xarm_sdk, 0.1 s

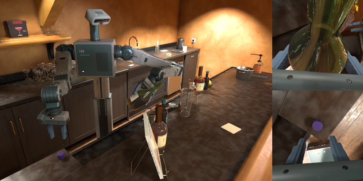R 809 -66 124, 2 0 -100, -11 -99 0, 47. L 526 327 181, 65 -54 -54, 10 -65 76, 95. Camera 1561 272 662, -92 3 -38, 3 100 0
right.set_servo_cartesian([809.0, -66.4, 123.7, 180.0, -1.0, -6.3])
right.set_gripper_position(366)
left.set_servo_cartesian([526.0, 326.9, 181.1, 125.7, -21.3, 35.7])
left.set_gripper_position(733)

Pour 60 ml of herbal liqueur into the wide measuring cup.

right.set_servo_cartesian([808.5, -66.5, 124.1, 180.0, -1.1, -6.3])
left.set_servo_cartesian([559.3, 377.3, 233.0, 130.3, -24.2, 30.8])
left.set_gripper_position(656)
